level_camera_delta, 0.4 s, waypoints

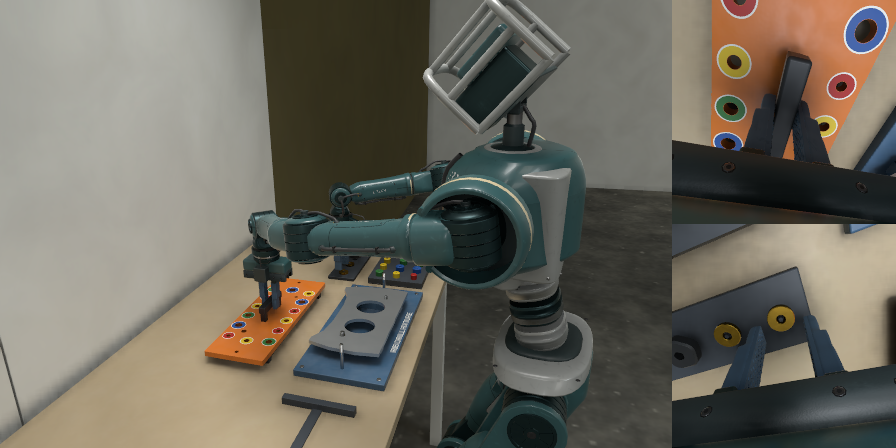R -6 656 1501, -1 100 -1, -41 -2 -91, 38. L -186 643 1236, 0 100 0, 95 0 -32, 18. Base. Camera 699, -1 34 94, 100 4 0

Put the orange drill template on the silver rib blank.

R500500500 L512465498500500500482 B500500500
